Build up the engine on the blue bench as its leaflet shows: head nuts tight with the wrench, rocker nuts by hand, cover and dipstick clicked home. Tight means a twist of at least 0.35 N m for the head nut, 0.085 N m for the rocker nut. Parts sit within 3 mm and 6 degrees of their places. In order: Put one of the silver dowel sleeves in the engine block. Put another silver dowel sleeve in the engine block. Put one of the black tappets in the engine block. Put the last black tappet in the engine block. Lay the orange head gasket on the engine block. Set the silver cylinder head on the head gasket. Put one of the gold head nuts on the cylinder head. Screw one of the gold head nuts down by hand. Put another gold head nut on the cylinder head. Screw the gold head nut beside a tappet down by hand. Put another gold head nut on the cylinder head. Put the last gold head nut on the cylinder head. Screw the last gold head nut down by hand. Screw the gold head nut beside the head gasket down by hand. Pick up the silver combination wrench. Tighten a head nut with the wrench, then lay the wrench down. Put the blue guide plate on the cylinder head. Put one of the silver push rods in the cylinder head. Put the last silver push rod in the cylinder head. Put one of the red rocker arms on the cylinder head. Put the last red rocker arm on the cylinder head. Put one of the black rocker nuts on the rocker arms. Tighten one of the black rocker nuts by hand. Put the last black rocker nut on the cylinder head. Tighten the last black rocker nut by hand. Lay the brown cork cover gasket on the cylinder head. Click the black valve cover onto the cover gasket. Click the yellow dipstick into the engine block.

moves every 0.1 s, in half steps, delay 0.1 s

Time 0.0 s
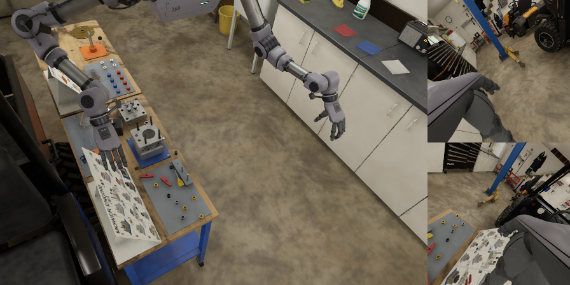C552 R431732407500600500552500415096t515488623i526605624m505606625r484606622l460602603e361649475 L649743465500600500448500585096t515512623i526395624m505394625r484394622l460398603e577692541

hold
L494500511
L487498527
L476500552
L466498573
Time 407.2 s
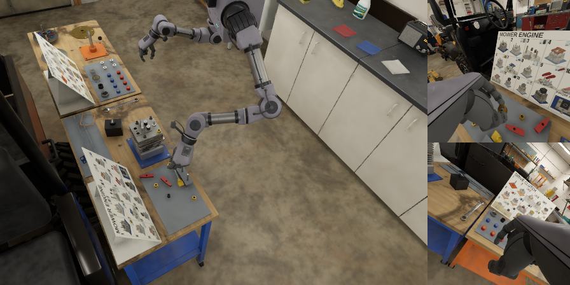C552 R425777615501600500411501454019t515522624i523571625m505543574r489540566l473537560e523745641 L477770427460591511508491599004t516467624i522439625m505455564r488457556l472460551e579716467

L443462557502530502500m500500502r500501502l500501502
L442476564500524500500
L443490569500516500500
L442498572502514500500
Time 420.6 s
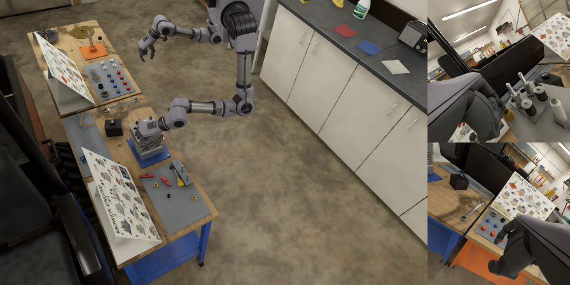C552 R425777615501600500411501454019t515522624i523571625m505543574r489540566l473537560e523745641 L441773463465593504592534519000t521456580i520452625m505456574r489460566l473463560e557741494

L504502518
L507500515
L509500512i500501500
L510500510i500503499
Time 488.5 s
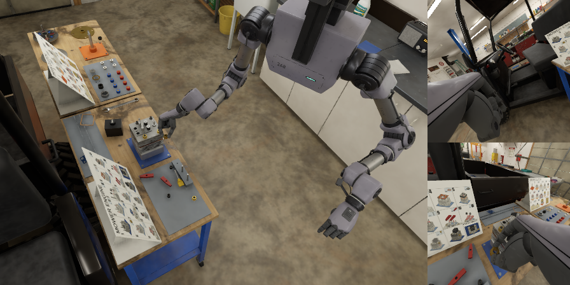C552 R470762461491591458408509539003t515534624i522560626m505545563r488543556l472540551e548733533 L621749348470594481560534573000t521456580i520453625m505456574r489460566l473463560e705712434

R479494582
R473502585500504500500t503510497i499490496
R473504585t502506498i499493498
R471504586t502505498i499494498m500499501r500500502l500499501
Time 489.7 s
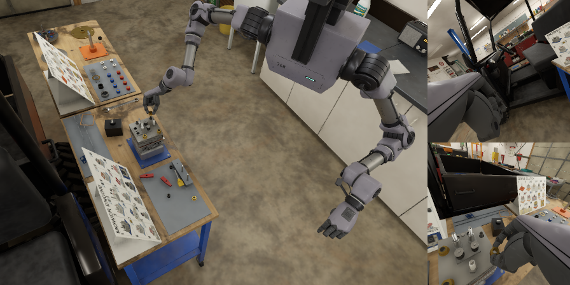C552 R447767498494591458406509533003t515534624i522560625m505545565r488542558l472540553e502679573 L620749348470594481560534573000t521456580i520453625m505456574r489460566l473463560e705712434

Rt502510497i499490496m500500498
R498500500t503508498i499491497r500500499
Rt503505499i500495499m500499500
Rm500499502r500499501l500499501
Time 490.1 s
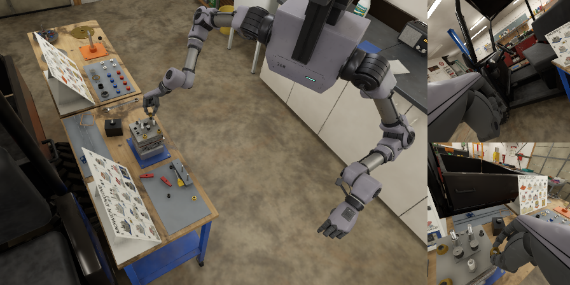C552 R447769497495591458406510533003t515534624i522560625m505545563r488543556l472540551e506685574 L620749348470594481560534573000t521456580i520453625m505456574r489460566l473463560e705712434

Rm500500503r500499502l500499502
R500500498500500498500t501506498
R499500496499500494500
R499502496
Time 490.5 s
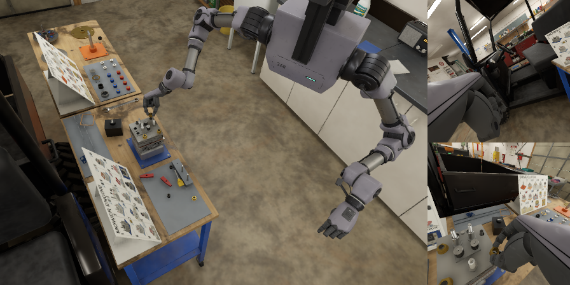C552 R447769497496591458406510533004t516533625i522561626m505545566r488542558l472540553e507685574 L621749348470594481560534573000t521456580i520453625m505456574r489460566l473463560e705712434

hold
R502506502
R500506500
R500508500
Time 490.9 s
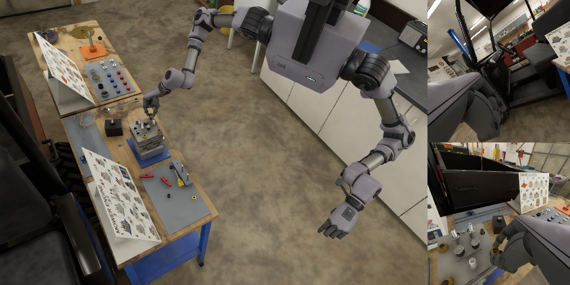C552 R447770497497591458406512533004t516534624i522561626m505545566r488542558l472540553e507686573 L621749348470594481560534573000t521456580i520453625m505456574r489460566l473463560e705712434

R500508500
R500506500
R500506500t500505499m500499501r500500501l500499501
R500506500
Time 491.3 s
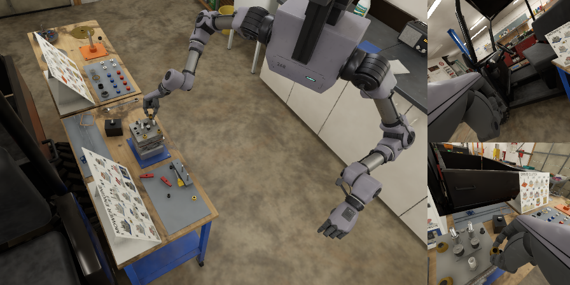C552 R447771497497591458406512533004t516534624i522561626m505545566r488542558l472540553e509689573 L621749348470594481560534573000t521456580i520453625m505456574r489460566l473463560e705712434

R500506500
R500506500
R500506500
R500506500
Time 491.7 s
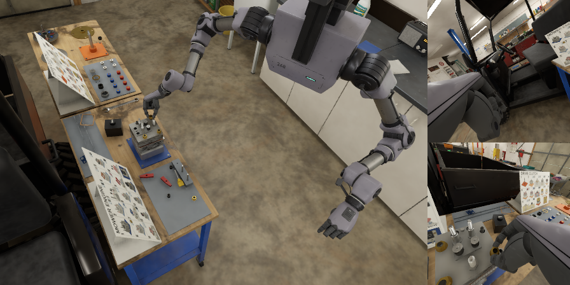C552 R447773497497591458406512533003t515534624i522561626m505544567r488542559l473539554e511691573 L621749348470594481560534573000t521456580i520453625m505456574r489460566l473463560e705712434

R502506500
hold
hold
R502502500500510500500t502507498i499492497
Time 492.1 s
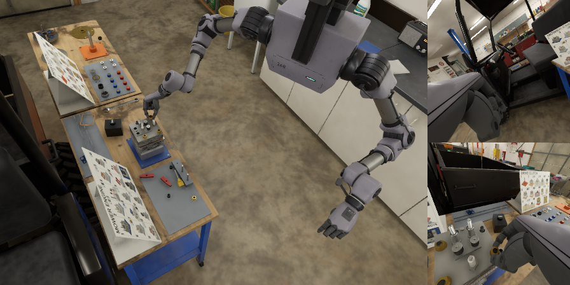C552 R447773497497591458406512533003t515534624i522561626m505544567r488542559l473539554e512693572 L620749348470594481560534573000t521456580i520453625m505456574r489460566l473463560e705712434

R504502499500520500500t502508498i499491497m500501499r500500499l500501499
R504502499500528500500t502509497i499490496m500501498r500501498l500501498
R504502499500534500500t502510497i499489496m500500497
R506502499500540500500t502511497i499488496m500500497r500501498l500501498
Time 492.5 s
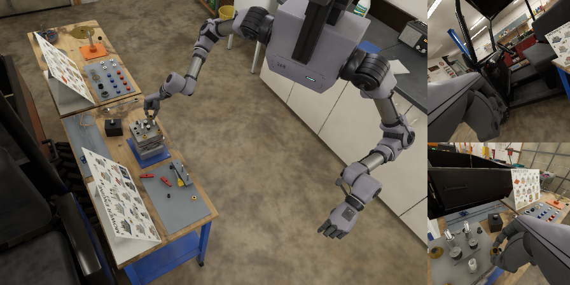C552 R447774497491591459412512546003t515534624i522560625m505545565r488542558l472540552e515698571 L620749348470594481560534573000t521456580i520453625m505456574r489460566l473463560e705712434

R506502499500542500500
R506502499500540498500t503511497m500501499
R505502497502540498500
R503502497502540500500
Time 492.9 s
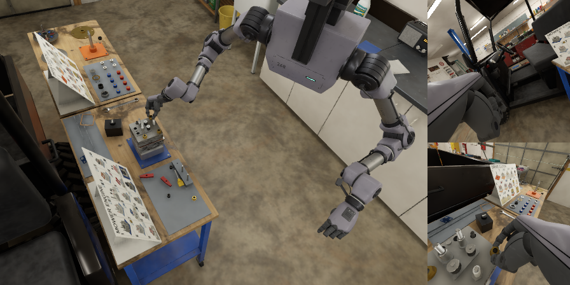C552 R448774497480591463429513569003t515534624i522560626m505545563r488543556l472540551e522710564 L620749348470594481560534573000t521456580i520453625m505456574r489460566l473463560e705712434

R503502497502540500500
R504502499500540500500
R503502497500540500500
R503502497500534500500
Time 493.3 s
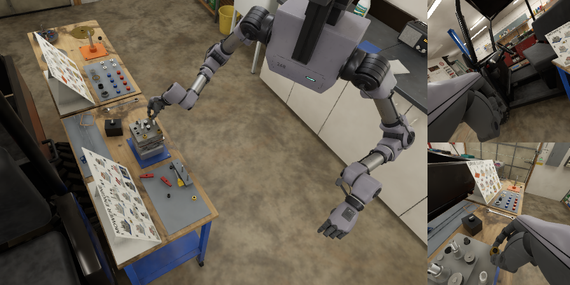C552 R448774496470591470451513586003t515534624i522560626m505545563r488543556l472540551e526719554 L620749348470594481560534573000t521456580i520453625m505456574r489460566l473463560e705712434

R502502498502524500500
R502500500500514500500
R502498500t503509497i499489496
R500496502t503510497i499488496
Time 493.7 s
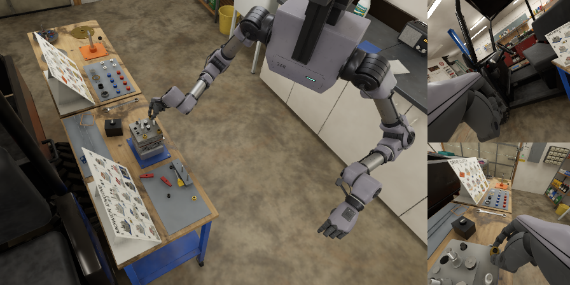C552 R448774496466591475465512593003t515534624i522560626m505545563r488543556l472540551e527724547 L620749348470594481560534573000t521456580i520453625m505456574r489460566l473463560e705712434

Rt503511497i499487495
R500496500
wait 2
Rt501506498i499494498
Rt500499500i500499500
Ri500501500
hold
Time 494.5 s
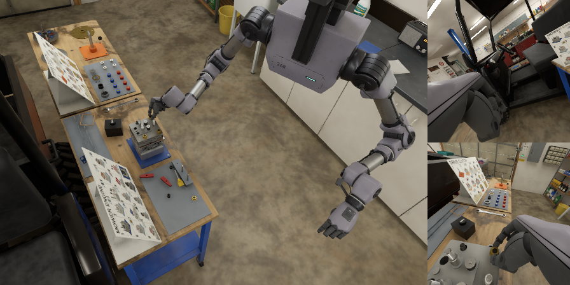C552 R448773496466591475465512593004t515533624i522561626m505545563r488543556l472540551e526724547 L621749348470594481560534573000t521456580i520453625m505456574r489460566l473463560e705712434

Rt500499500i500500499
Rt500499500i500501500
Rt500497500i500503500
hold
Ri500501500m500499502r500499502l500499502
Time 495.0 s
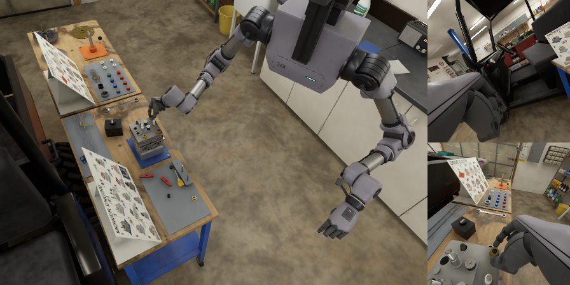C552 R448773496466591475465512593009t515530625i522564626m505545563r488543556l472540551e526723547 L621749348470594481560534573000t521456580i520453625m505456574r489460566l473463560e705712434

Rm500499506r500499505l500499504
R500496500i500499500m500498507r500497507l500499504
R500488500m500499507r500498506l500499505
R498476500m500500506r500499505l500499504
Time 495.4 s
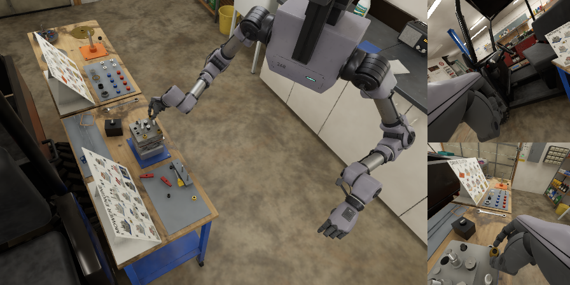C552 R448772496466591475465512593009t515529625i522564626m505543569r489541562l473539555e526723547 L621749348470594481560534573000t521456580i520453625m505456574r489460566l473463560e705712434

R498462502l500499504
R500454498502494500500l500499502
R506450489502482500500
R512454479502472502500t500497500i500503500
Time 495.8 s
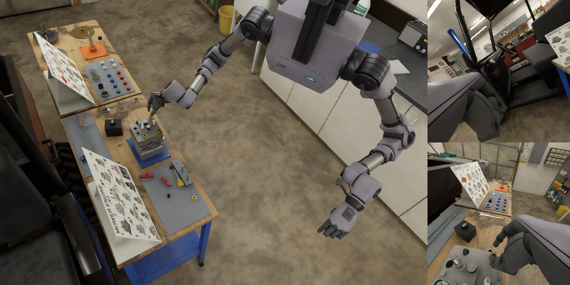C552 R448764496467591475462512592009t515529625i522564626m505544574r489540566l473538559e523720550 L621749348470594481560534573000t521456580i520453625m505456574r489460566l473463560e705712434

R515464474502468502500t500496500i500504500
R516476470502464502500
R515480466500462502500
R517488466500464502500
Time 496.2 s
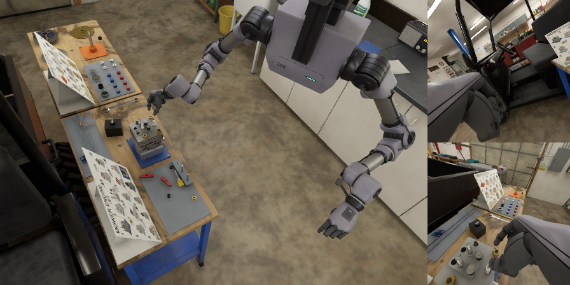C552 R452758490472591469441510581014t515526625i522567626m505544574r489540566l473538559e522717554 L621749348470594481560534573000t521456580i520453625m505456574r489460566l473463560e705712434

R518496459500464502500
R519506453500464500500
R518508451500462500500
R519508453500462500500
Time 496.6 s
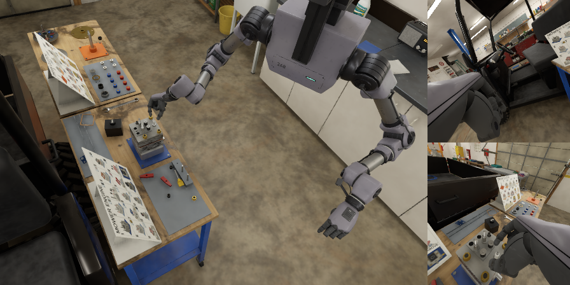C552 R456757481481591463423509563015t515525625i522568626m505544574r489540566l473538559e526719554 L621749348470594481560534573000t521456580i520453625m505456574r489460566l473463560e705712434

R519508453498462500500
R517508453498464500500
R516508452498464500500
R518508451500464500500
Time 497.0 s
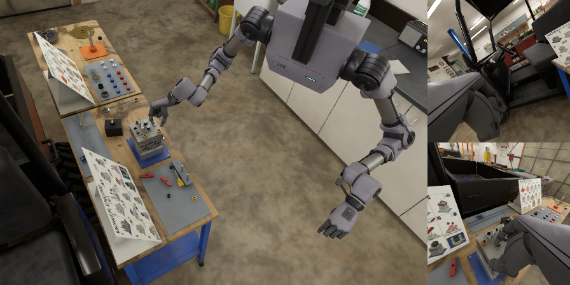C552 R459759471491591459409509540015t515525625i522568626m505544574r489540566l473538559e530723551 L621749348470594481560534573000t521456580i520453625m505456574r489460566l473463560e705712434

R518508451500462500500
R517508453500462500500
R516508452498462498500
R518506451498464498500
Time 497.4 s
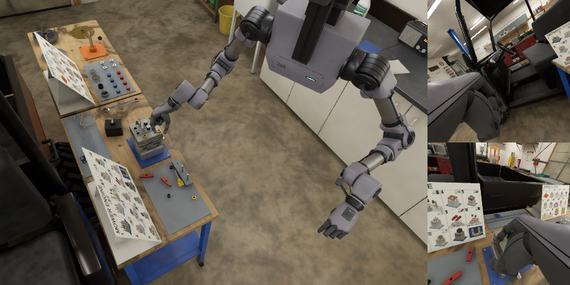C552 R464761461502591459401509514015t515525625i522568626m505544574r489540566l473538559e533726546 L621749348470594481560534573000t521456580i520453625m505456574r489460566l473463560e705712434

R516508452500464500500
R521514453500464500500
R525520454500464500500
R531524454500464500500
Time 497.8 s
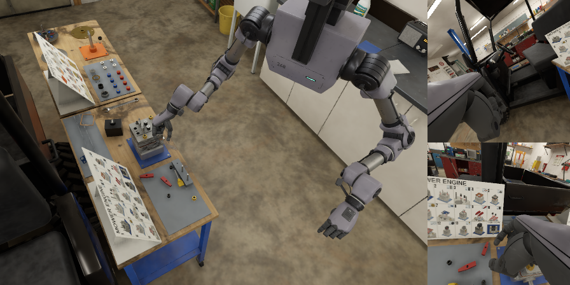C552 R468763451513591460401509489015t515525625i522568626m505544574r489540566l473538559e534729541 L621749348470594481560534573000t521456580i520453625m505456574r489460566l473463560e705712434

R533526454500462500500
R533526454498462500500
R532526456498464500500
R533526454500464498500
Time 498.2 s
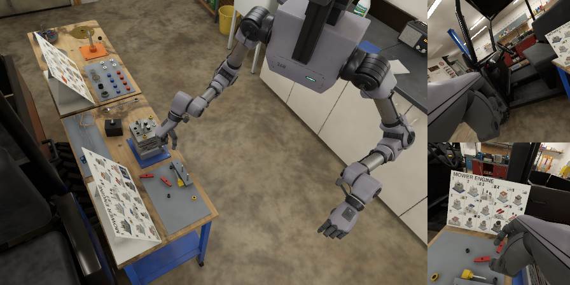C552 R475768442523591465408509463015t515525625i522568626m505544574r489540566l473538559e537732533 L621749348470594481560534573000t521456580i520453625m505456574r489460566l473463560e705712434

R535526454500464498500
R533524454500464500500
R534526456500464500500
R533526454500462500500
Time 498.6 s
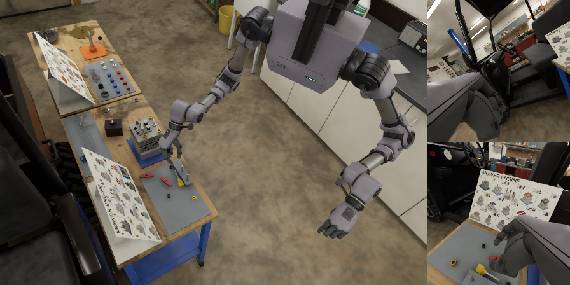C552 R483774433531591472420509440015t515525625i522568626m505544574r489540566l473538559e539734525 L621749348470594481560534573000t521456580i520453625m505456574r489460566l473463560e705712434

R533526454500464500500
R533526454500464500500
R535526452500464500500
R533526454500464500500
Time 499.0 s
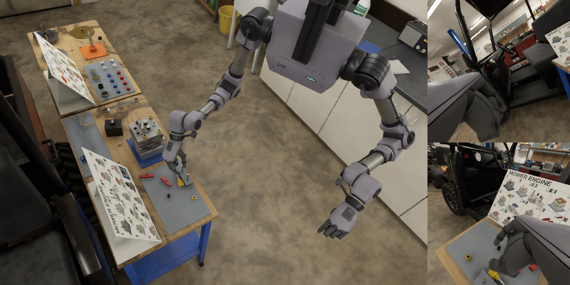C552 R490779423537591482439509422015t515525625i522568626m505544574r489540566l473538559e540735514 L621749348470594481560534573000t521456580i520453625m505456574r489460566l473463560e705712434

R533524454500464500500
R534530456500464500500
R536542460500464500500
R538558465500464498500
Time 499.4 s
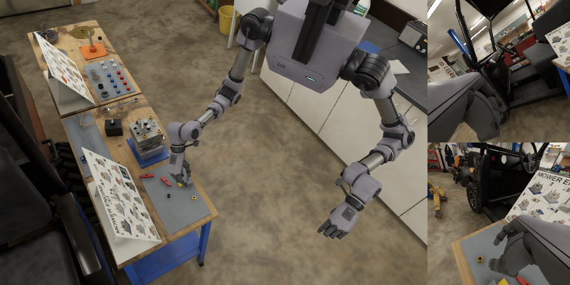C552 R497786414541591492461509408015t515525625i522568626m505544574r489540566l473538559e540735503 L621749348470594481560534573000t521456580i520453625m505456574r489460566l473463560e705712434

R537572472500466500500
R530578479500472500500
R524576487500480500500
R513564493
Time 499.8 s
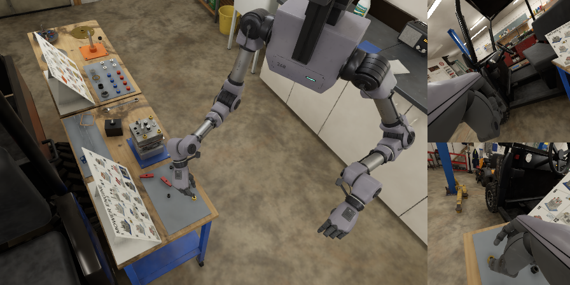C552 R504800409542591502483510402015t515525625i522568626m505544574r489540566l473538559e538733491 L621749348470594481560534573000t521456580i520453625m505456574r489460566l473463560e705713434

R505548497500496502500
R500530500
R498512500
hold
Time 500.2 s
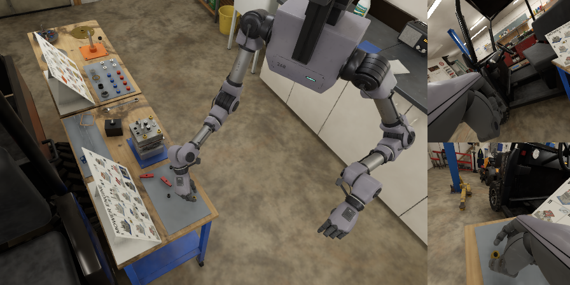C552 R505809409542591503486510401015t515525625i522568626m505544574r489540566l473538559e536731486 L621749348470594481560534573000t521456580i520453625m505456574r489460566l473463560e705712434

R500500500
hold
R500502500
R498506500500502500500
R498512500
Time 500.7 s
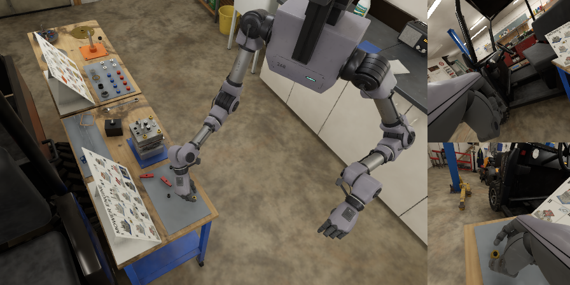C552 R505810409542591503486510401015t515525625i522568626m505544574r489540566l473538559e536731486 L621749348470594481560534573000t521456580i520453625m505456574r489460566l473463560e705712434

R498518500498504498500
R498520500
R498514500500502500500
R498508498
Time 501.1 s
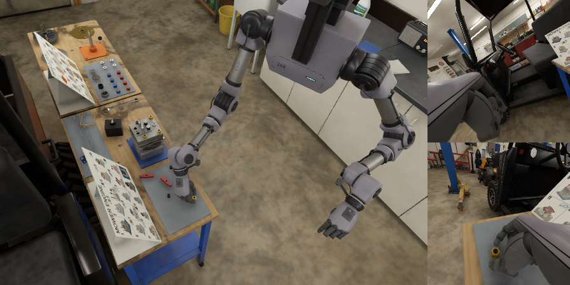C552 R505813409543590501484509402015t515525625i522568626m505544574r489540566l473538559e535730485 L621749348470594481560534573000t521456580i520453625m505456574r489460566l473463560e705712434

hold
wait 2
Rt501506500i500497500
Rt500507500i499496500
Rt500507500i499495500
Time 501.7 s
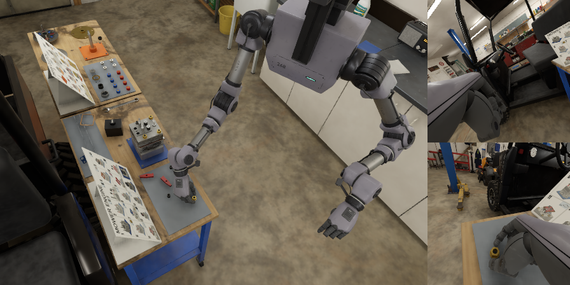C552 R505813408542591501484509402013t515526625i522566626m505544574r489540566l473538559e534730484 L621749348470594481560534573000t521456580i520453625m505456574r489460566l473463560e705712434

Rt500505500i500495500
Rt500506500i500495500
hold
Rt500505498i500496498
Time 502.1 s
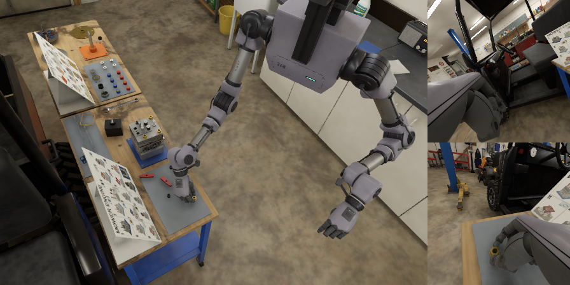C552 R504813409542591501484509402005t515532625i522561626m505544574r489540566l473538559e534730484 L621749348470594481560534573000t521456580i520453625m505456574r489460566l473463560e705712434

Rt500509497i499492497m500500498r500500498l500500498
Rt500513495i499488495m500500497r500500497
Ri499489496m500500497l500500497
Rm500500497r500500497
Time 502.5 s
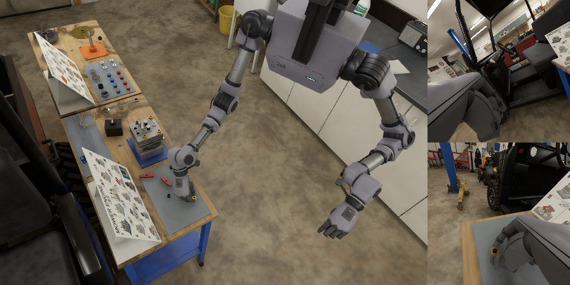C552 R505814409542591502484509402003t515533624i522560625m505544572r489540563l473538558e534730484 L621749348470594481560534573000t521456580i520453625m505456574r489460566l473463560e705712434

Rt501512496m500500497r500500497l500500498
Rm500500497l500500498
Rm500500497r500500497l500500498
hold
R500500500t502512497m500500497r500501497l500501498
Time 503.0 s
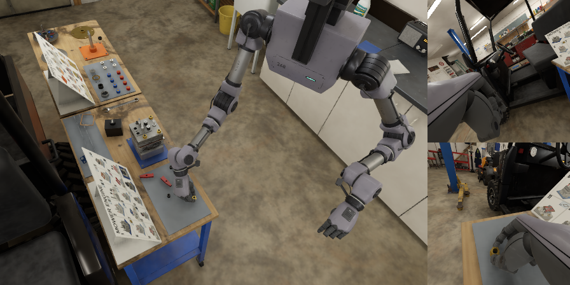C552 R505814409542591502484509402003t515534624i522560625m505544568r489540560l473538555e534730484 L621749348470594481560534573000t521456580i520453625m505456574r489460566l473463560e705712434

R500494502
R500482502m500500497r500501498l500501498
R500468500t502508498i499493498m500501498r500501499
R500450500t502505499i499495499m500501499r500501500l500501499
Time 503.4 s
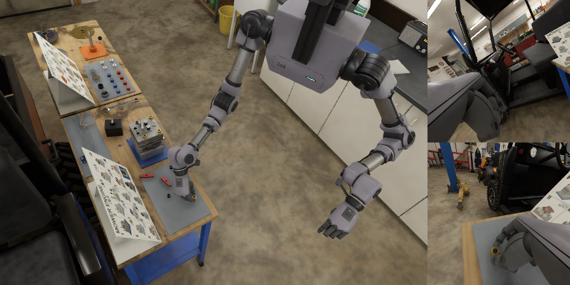C552 R505812409542591502484509402003t514534624i522560625m505544564r488541557l473539552e535730485 L621749348470594481560534573000t521456580i520453625m505456574r489460566l473463560e705712434

R498432502m500500501r500500501l500501501
R486422509t502506498m500500502r500500502
R468424515t502508498i499493498
R456430522t502509497i499491497
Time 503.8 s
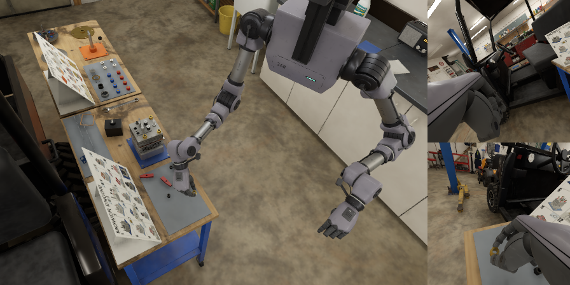C552 R504799410542591501483509402004t515533625i522561626m505544564r488542557l472540553e538733491 L621749348470594481560534573000t521456580i520453625m505456574r489460566l473463560e705712434

R450432525t502509497i499490496m500500499r500501499l500500499
R447438528500504498500t502510497i499489496m500500498r500501498
R444446534500508498500t502512497i499488496l500500498
R439452542500514500500t502510497i499491497
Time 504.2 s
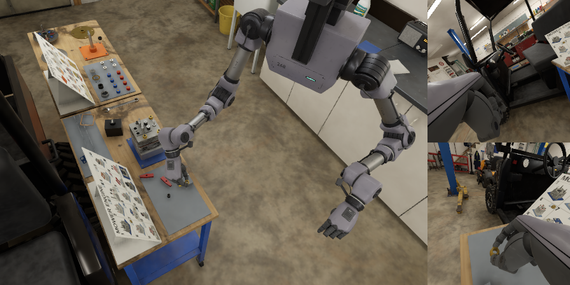C552 R494785414542591501482509402003t515533624i522560625m505545564r488543557l472540552e531732497 L621749348470594481560534573000t521456580i520453625m505456574r489460566l473463560e705712434

R436458544500516500500t502507498i500494498
R436458544500518500500t502505499i500495499m500500501r500499501l500500501
R436458544500520498500m500500502r500499502l500500502
R438460546500520498500m500500503
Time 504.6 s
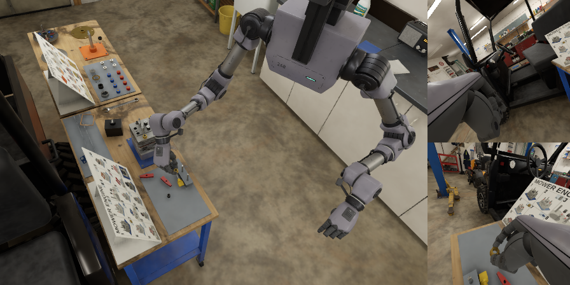C552 R481776423542591496472509404004t515534624i522561626m505545563r488543557l472540551e521730508 L621749348470594481560534573000t521456580i520453625m505456574r489460566l473463560e705712434

R438460546500518500500i499494498l500499502
R438460544500518500500
R436460544500520500500
R436460546500520500500
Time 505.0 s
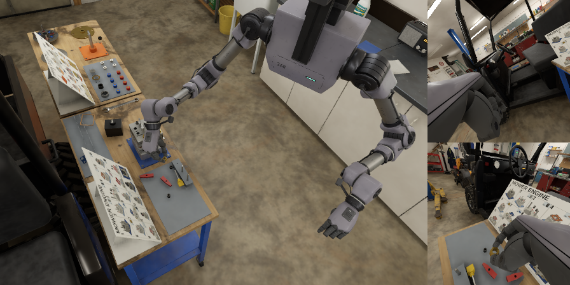C552 R468767432541591490459509409004t515533625i522560626m505545566r488542558l473539554e511725520 L621749348470594481560534573000t521456580i520453625m505456574r489460566l473463560e705712434

R436460544500518500500
R438462546500518500500
R439466550500516500500
R443476557500512500500
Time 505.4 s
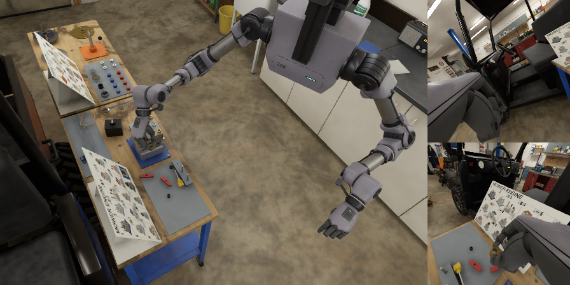C552 R455759441539591485447509416004t515533625i522560626m505545566r488542558l473539554e502716531 L621749348470594481560534573000t521456580i520453625m505456574r489460566l473463560e705712434

R446488565
R450496572
R450498574
R452498572
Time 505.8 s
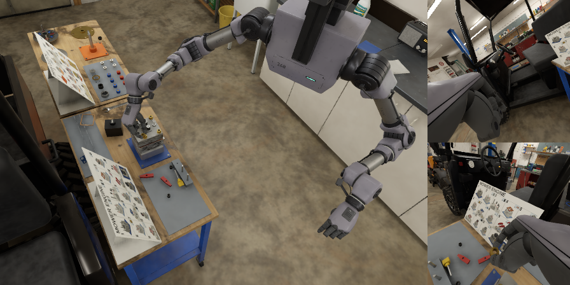C552 R443755454538591483443509419004t515533625i522560626m505545566r488542558l473539554e494703542 L621749348470594481560534573000t521456580i520453625m505456574r489460566l473463560e705712434

R454498571
R452500574r500500501
R454500573t501507498
R464510571t501506498
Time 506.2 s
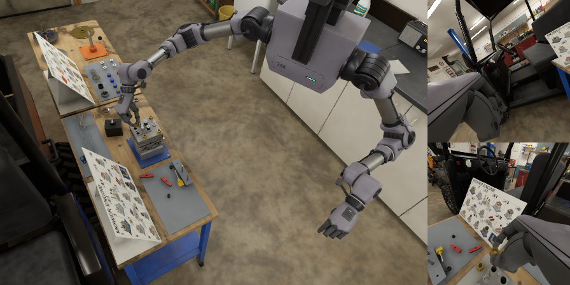C552 R434755469539591483443509419004t515533625i522560626m505545566r488542558l473539554e489692549 L621749348470594481560534573000t521456580i520453625m505456574r489460566l473463560e705712434

R480530570t501507498i499493498
R498548560502500500500t501506499i499494498
R510554545t501507498i499492497r500500499l500500499
R512548528t502506499i500494498m500500499
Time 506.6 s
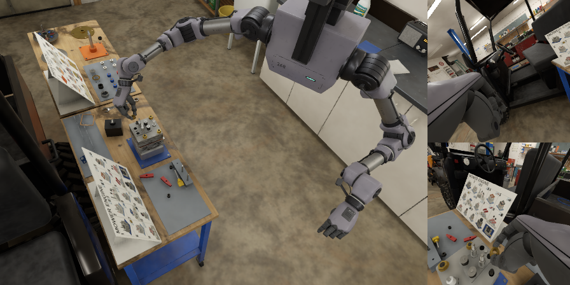C552 R429760483539591483443509419004t515533624i522560626m505545566r488542559l473539554e488687552 L621749348470594481560534573000t521456580i520453625m505456574r489460566l473463560e705712434

R509540514
R507526503m500499500
Rr500500501l500500501
R500502500m500500501
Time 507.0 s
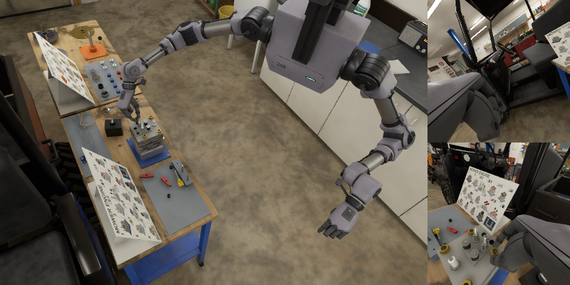C552 R431769487539591483443509419004t515533625i522560626m505544566r488542558l473539553e490692551 L621749348470594481560534573000t521456580i520453625m505456574r489460566l473463560e705712434

hold
hold
hold
R497500497504500501500
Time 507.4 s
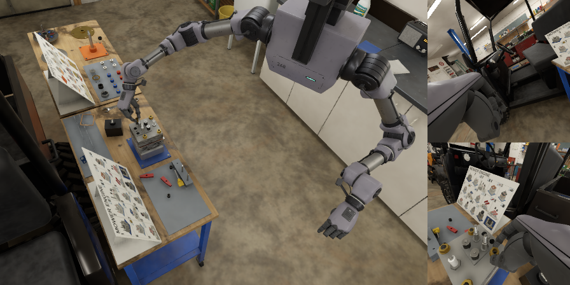C552 R431769487539591483443510419004t515533625i522560626m505544566r488542559l473539554e491692551 L621749348470594481560534573000t521456580i520453625m505456574r489460566l473463560e705712434

R495500497509500502500
hold
R498500500504500499500
R500502500
